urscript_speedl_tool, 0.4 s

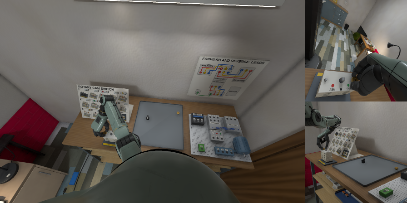R -342 843 372, 0 100 0, -62 0 -78, 14, tips 19 40 148, 30 72 150, 8 74 150, -13 51 67. Base. Camera 952, 0 79 61, 100 0 0

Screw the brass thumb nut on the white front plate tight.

speedl(in_tool([0.001, 0.001, 0.000, 0.01, 0.00, 0.17]), a=5)
rq_move(254)
set_thumb([0.000, 0.000, 0.000])
set_index([0.000, 0.000, 0.000])
set_middle([0.000, 0.000, 0.000])
set_ring([0.000, 0.000, 0.000])
set_base([0.000, 0.000, 0.000])
